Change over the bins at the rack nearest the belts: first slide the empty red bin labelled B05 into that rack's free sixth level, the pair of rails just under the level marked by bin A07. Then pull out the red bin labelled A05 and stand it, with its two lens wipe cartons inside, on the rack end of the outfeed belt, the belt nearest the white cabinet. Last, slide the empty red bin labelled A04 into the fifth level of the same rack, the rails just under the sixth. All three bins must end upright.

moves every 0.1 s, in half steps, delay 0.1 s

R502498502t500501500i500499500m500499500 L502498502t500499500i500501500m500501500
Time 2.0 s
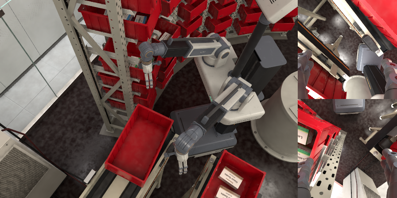C562 R497805453500600500522500403126t500425646i512574647m488574647e517755463 L538806330500600500478500598126t500575645i512426647m488426647e553755347

R505506497500498502500t500509500i500491500m500491500 L499498506500502502500t500491500i500509500m500509500
R508520489497498504500t500512500i500488500m500488500 L497500514497504504500t500488500i500512500m500512500
R516538479497494507500t500511499i500489499m500489499 L493500527495506505500t500489500i500511500m500511500
R524556470496492511500t500508499i500490499m500490499 L488502543492510509500t500492500i500511500m500511500
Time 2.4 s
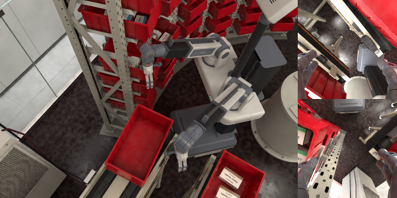C562 R498810450497600499524499403107t500437646i512562647m488562647e520759462 L536806332498600498480501598109t500564646i512438647m488438647e554755350

R535572464496490511500t500506500i500489500m500489500 L484502554492512511500t500494500i500511500m500511500
R544582461498488510500t500506500i500488500m500488500 L482502564492516511500t500494500i500511500m500511500
R550586461499486508500t500506500i500488500m500488500 L483500570492516509500t500494500i500511500m500511500
R554584459499486506500t500507500i500488500m500488500 L484500572494516509500t500493500i500511500m500511500
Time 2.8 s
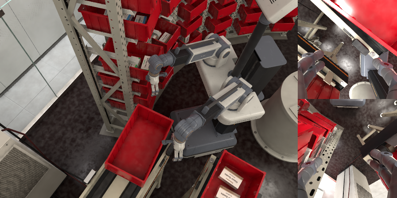C562 R506827442490599497533500406086t500445646i512548647m488548647e532774458 L532807345490599493491507599088t500556646i512451647m488451647e555757364

R558582462501486504500t500508500i500488500m500488500 L484498574494518509500t500492500i500511500m500511500
R562582463502488502500t500509500i500488500m500488500 L486496577494518509500t500492500i500504500m500504500
R563582465502488502500t500509500i500488500m500488500 L487496579495518507500t500491500i500505500m500505500
R563580467502486502500t500509500i500488500m500488500 L487498579495518507500t500491500
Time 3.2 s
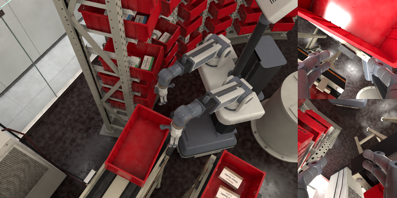C562 R519846434488599497542502409062t500455646i512534647m488534647e545789452 L528807361483598490503511599069t500546646i512460647m488460647e557759380

R563578469504486501500t500509500i500488500m500488500 L486498577495516507500t500501500
R565578469504486499500t500512500i500488500m500488500 L486496575497516507500t500491499i500510499m500510499
R567578470504486499500t500512500i500488500m500488500 L484496574497518506500t500497499i500502499m500502499
R569578468504486501500t500512500i500493500m500493500 L484498574495518505500t500487498i500507499m500507499
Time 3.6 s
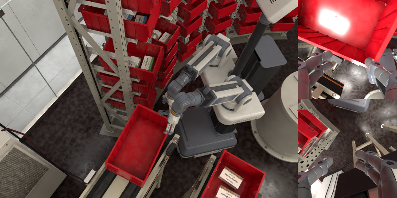C562 R533864427488599499551506414034t500468646i512519647m488519647e557803447 L525807377477597488515515598055t500539645i512467646m488467646e558760394

R571578468502488500500t500512500i500495500m500495500 L483498570493518507500t500501500i500495500m500495500
R573578471502488498500t500512500i500496500m500496500 L482500566493518507500t500502501
R574576473502486498500t500504500i500498500m500498500 L476504561493516507500t500504501
R574574473502486500500t500506498i500493498m500493498 L473508556492516509500
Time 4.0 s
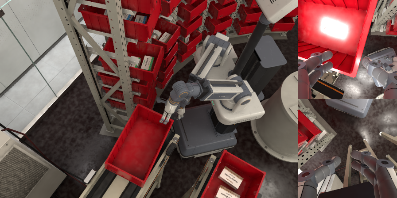C562 R549881420487599501559508420016t500481646i512514647m488514647e569816441 L520808391471595486527522594058t500538646i512463646m488463646e558762406

R571570479502486500500t500505500i500499500m500499500 L469510545490516508500
R566564486502488500500t500507498i500496498m500496498 L469512533489514506500
R552550491500490500500t500513495i500491496m500491496 L472512519491510506500
R538534495t500501500i500499500m500499500 L478508508493506505500
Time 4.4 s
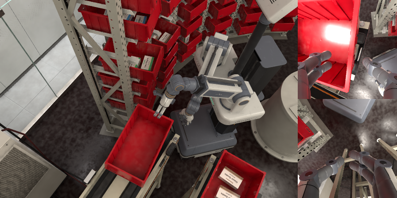C562 R562895417486599501566510426002t500489643i512508645m488508645e580827438 L513810398465592482535531589059t500538646i512462646m488462646e556765414

R523518496500496498500t500497502i500505502m500505502 L487504504495504503500
hold
hold
L502498500
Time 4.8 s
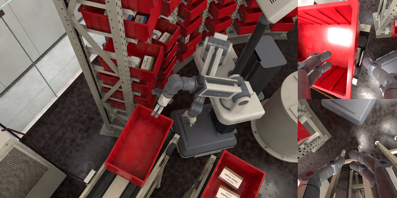C562 R565898416487599501567510427009t500486645i512513646m488513646e582829438 L511811398464591480536533587059t500538646i512462646m488462646e555766415

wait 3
R502496502 L502496502
hold
hold
L502500500
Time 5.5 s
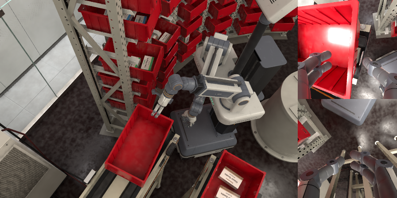C562 R565897416487599501567510427009t500486645i512513646m488513646e582829438 L511811399464591481536533587059t500538646i512462646m488462646e555766415

L502508500
L502518500502502500500
L500534500504502499500
L498548498505502497500
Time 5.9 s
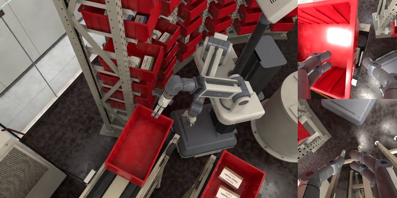C562 R565897416487599501567510427009t500486645i512513646m488513646e582829438 L511815398464591482537532588059t500538646i512462646m488462646e556770414

L496560497505502497500
L494566497507502497500
L494562497507502497500
L494552499505502497500
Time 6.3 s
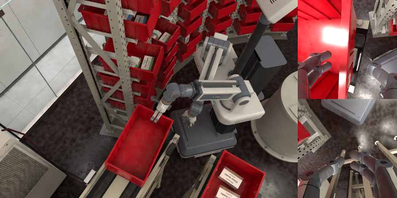C562 R565897416487599501567510427009t500486645i512513646m488513646e582829438 L510829398466593487539527588059t500538646i512462646m488462646e554780411

L496540499
L498526500502502498500
L500512500
hold
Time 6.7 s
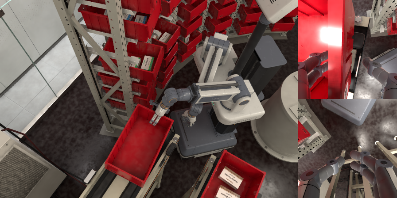C562 R565897416487599501567510427009t500486645i512513646m488513646e582829438 L509836397467594489540525588059t500538646i512462646m488462646e553785410

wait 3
Lt500496499i500504500m500504500
Lt500495499i500505500m500505500
Lt500495500
Lt500495500i500505500m500505500
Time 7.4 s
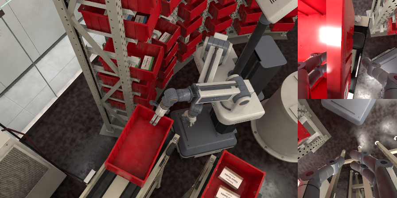C562 R565897416487599501567510427009t500486645i512513646m488513646e582829438 L509836397467594489540525588052t500535645i512466646m488466646e553785410

Lt500496500i500505500m500505500
Lt500495500
Lt500496500i500505500m500505500
Lt500496500i500505500m500505500
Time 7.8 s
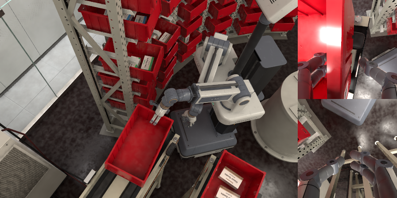C562 R565897416487599501567510427009t500486645i512513646m488513646e582829438 L509836397467594489540525588042t500529645i512470646m488470646e553785410

Lt500496500
Lt500496500i500504500m500504500
Lt500496500i500504500m500504500
Lt500496500i500504500m500504500
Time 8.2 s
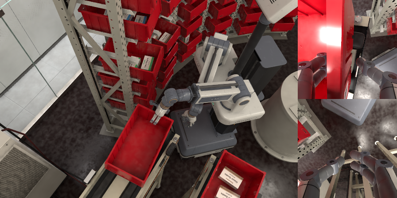C562 R565897416487599501567510427009t500486645i512513646m488513646e582829438 L509836397467594489540525588031t500524645i512476646m488476646e553785410

Lt500496500i500504500m500504500
Lt500496500i500504500m500504500
Lt500496500i500504500m500504500
Lt500496500i500504500m500504500
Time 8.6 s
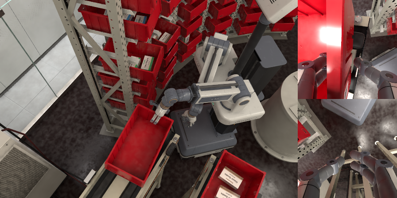C562 R565897416487599501567510427009t500486645i512513646m488513646e582829438 L509836397467594489540525588022t500519645i512480646m488480646e553785410

Lt500496500i500504500m500504500
Lt500496500i500504500m500504500
Lt500496500i500504500m500504500
Lt500496500i500504500m500504500
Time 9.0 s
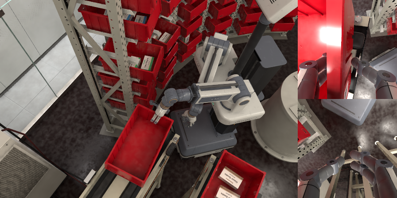C562 R565897416487599501567510427009t500486645i512513646m488513646e582829438 L509836397467594489540525588012t500514645i512485646m488485646e553785410

Lt500496500i500504500m500504500
Lt500496500i500504500m500504500
Lt500496500i500504500m500504500
Lt500496500i500504500m500504500
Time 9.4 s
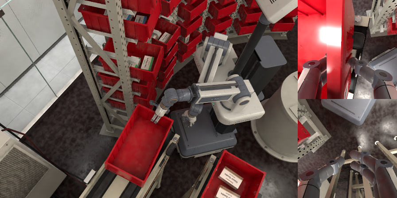C562 R565897416487599501567510427009t500486645i512513646m488513646e582829438 L509836397467594489540525588003t500510645i512489646m488489646e553785410

Lt500501500i500499500m500505500
Lt500496498i500504498m500503498
Lt500487493i500511495m500509495
Lt500479488i500517492m500515492
L502494502t500478487i500518491m500517491
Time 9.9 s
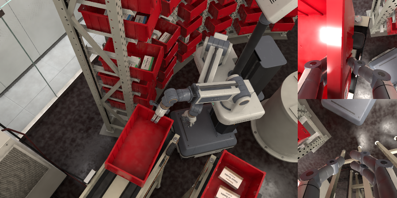C562 R565897416487599501567510427009t500486645i512513646m488513646e582829438 L509836397467594489540525588000t500507644i512491646m488492646e553785410

L502484502498500502500m500517492
L502472502495500503500
L504458503493500503500t500480489
L505444505491498504500
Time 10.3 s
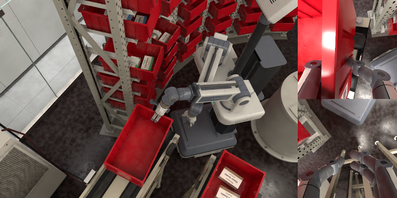C562 R565897416487599501567510427009t500486645i512513646m488513646e582829438 L509831397466593487540527588000t500507644i512491646m488492646e554781411

L504428513486498508500
R502498500 L505416525482498509500t500478488i500516492m500514493
L507428550481496503500
L508448575484494497500
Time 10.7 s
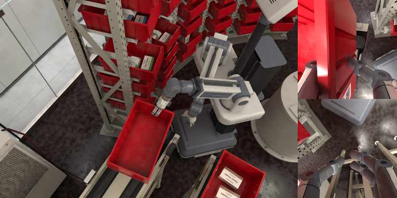C562 R565897416487599501567510427009t500486645i512513646m488513646e582829438 L510817403464591480539533586000t500509645i512491646m488495645e555771418

L511460585487494495500i500518491m500511494
L513462582489496496500
L513468572490498498500
L514476557490500500500m500509495
